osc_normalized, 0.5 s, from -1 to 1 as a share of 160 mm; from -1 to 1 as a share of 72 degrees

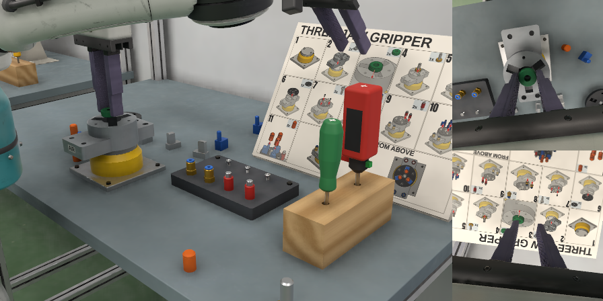R 707 -171 250, 66 17 -73, -25 97 0, 35. L 328 85 135, 0 0 -100, -25 97 0, 34. Base. Camera 53 -853 414, 46 81 -37, 86 -50 -3

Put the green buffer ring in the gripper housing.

[0.000, 0.000, 0.000, 0.000, 0.000, 0.000, 0.45, 0.001, -0.006, -0.037, 0.000, 0.000, 0.000, 0.62, 0.000, 0.000, 0.000]
